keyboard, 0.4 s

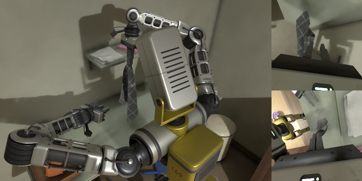R -28 514 905, -8 98 -20, -53 13 84, 2. L -153 720 812, 44 40 80, -88 0 48, 24. Base. Camera 917, 0 60 80, 100 0 0

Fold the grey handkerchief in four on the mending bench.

R> d1 s2 z3 L> a23 f6 s2 i4 e11 l3
